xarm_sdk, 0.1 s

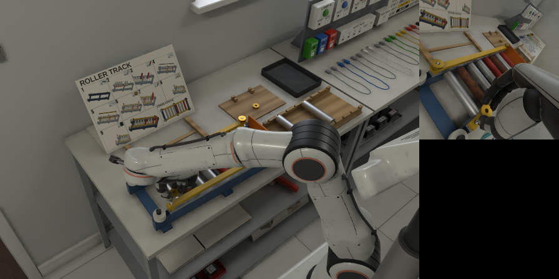R 558 209 138, 0 0 -100, 38 -92 0, 20, tips 22 47 176, 33 88 177, 9 87 177, -14 60 80, -31 59 73. Base. Camera -125 565 1106, 58 -42 -70, -59 -81 0
arm.set_servo_cartesian([557.9, 209.1, 138.0, -179.8, 0.1, 22.4])
arm.set_gripper_position(122)
arm.move_thumb(21.9, 46.8, 175.9)
arm.move_index(33.3, 88.1, 177.3)
arm.move_middle(8.7, 87.3, 177.1)
arm.move_ring(-14.1, 60.0, 79.8)
arm.move_little(-31.1, 59.3, 72.6)
base.move(0.0, 0.0, 0.0)

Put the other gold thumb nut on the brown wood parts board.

arm.set_servo_cartesian([582.5, 161.8, 143.8, -179.8, 0.2, 24.1])
arm.set_gripper_position(30)
arm.move_thumb(22.9, 58.6, 172.1)
arm.move_index(32.2, 81.7, 175.9)
arm.move_middle(8.6, 82.6, 175.3)
arm.move_ring(-14.4, 59.7, 80.1)
arm.move_little(-30.4, 59.0, 73.1)
base.move(0.2, -0.1, 0.0)
